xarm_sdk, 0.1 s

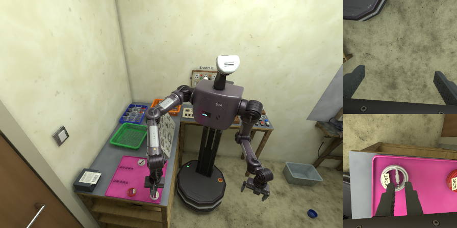R 600 -179 872, 7 -11 -99, 49 -86 13, 15. L 324 369 840, 0 0 -100, 0 100 0, 110. Base. Camera 991 143 1818, -72 -37 -59, -46 89 0
right.set_servo_cartesian([599.9, -178.7, 871.7, 172.4, -0.2, 29.8])
right.set_gripper_position(118)
left.set_servo_cartesian([323.6, 369.4, 840.3, -179.9, -0.1, -180.0])
left.set_gripper_position(850)
base.move(0.0, 0.0, 0.0)

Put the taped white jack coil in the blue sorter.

right.set_servo_cartesian([599.6, -179.5, 866.9, 172.3, -0.2, 29.9])
left.set_servo_cartesian([323.6, 369.6, 840.1, -179.9, -0.1, -180.0])
